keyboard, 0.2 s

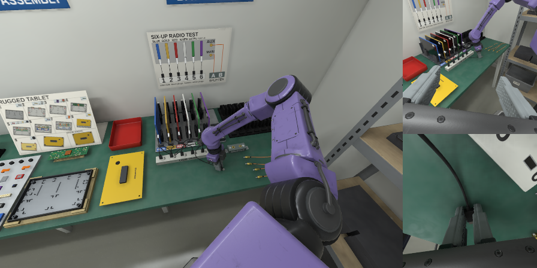R 90 719 446, 23 97 -12, 47 0 88, 16. L -384 347 21, 62 29 73, 72 18 -67, 94. Base. Head -42 47. Camera 1534, 0 73 68, 100 0 0

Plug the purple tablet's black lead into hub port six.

R> r7 x16
